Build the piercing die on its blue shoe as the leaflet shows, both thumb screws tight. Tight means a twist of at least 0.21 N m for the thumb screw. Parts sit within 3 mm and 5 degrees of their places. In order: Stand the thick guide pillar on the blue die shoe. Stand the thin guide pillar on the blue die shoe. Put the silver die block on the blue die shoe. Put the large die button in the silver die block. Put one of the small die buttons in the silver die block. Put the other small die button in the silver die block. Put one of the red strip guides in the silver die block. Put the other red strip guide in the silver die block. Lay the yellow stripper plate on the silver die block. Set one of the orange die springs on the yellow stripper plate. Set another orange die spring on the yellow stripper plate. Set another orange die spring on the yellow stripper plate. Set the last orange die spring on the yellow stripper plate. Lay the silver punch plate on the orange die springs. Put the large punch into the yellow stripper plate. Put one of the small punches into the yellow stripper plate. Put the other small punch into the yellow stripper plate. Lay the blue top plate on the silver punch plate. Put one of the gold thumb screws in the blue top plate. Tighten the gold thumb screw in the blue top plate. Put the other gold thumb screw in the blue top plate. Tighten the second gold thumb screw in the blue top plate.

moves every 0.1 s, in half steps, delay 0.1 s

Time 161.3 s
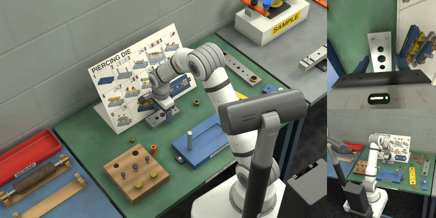C550 R474884567500600499439501579074e515758518

hold
hold
hold
hold
hold
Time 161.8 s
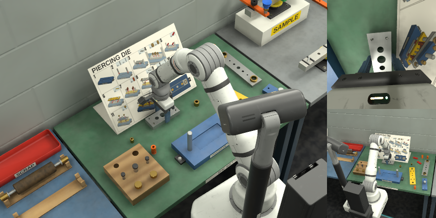C550 R474885567500600499439501579056e514758518

hold
R500484500
R504466499
R521440492
R546424478
R570412466
R584416460
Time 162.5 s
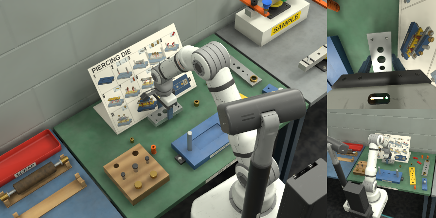C550 R479876565500600499439501579056e520752513

R592422456
R593428452500498500500
R590430447
R587432442
R578440437
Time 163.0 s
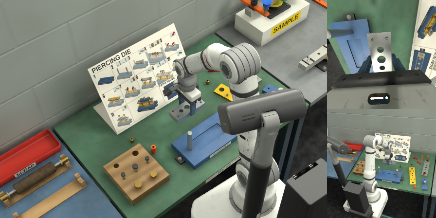C550 R502858553499600499438500579056e539738493

R568456438501498498500
R553496446
R541536460
R526570474
R515582484
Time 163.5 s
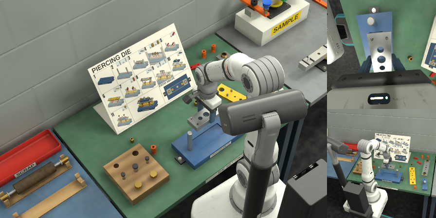C550 R518854539500600500438500578056e550733477

R507570490
R504548495
R501526498
R501514498
R500506500
